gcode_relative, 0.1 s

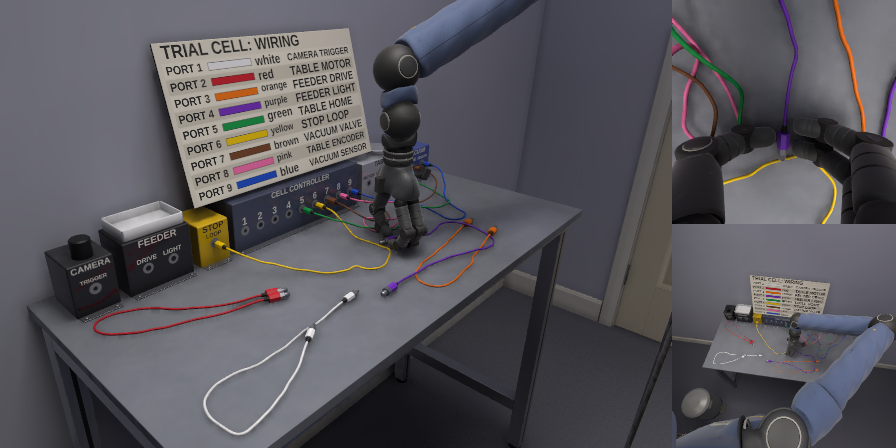R 580 -442 3, 0 -1 -100, -77 64 -1, 19, tips 0 -21 159, 15 20 160, -15 21 160. Camera 329 552 505, 33 -85 -41, -93 -36 0

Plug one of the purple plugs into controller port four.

G91 G1 X-0.5 Y-1.3 Z0.0 A0.0 B0.0 C0.0 S9.5
M100 (thumb) 0.0 1.1 0.0
M100 (index) 0.0 -1.0 0.0
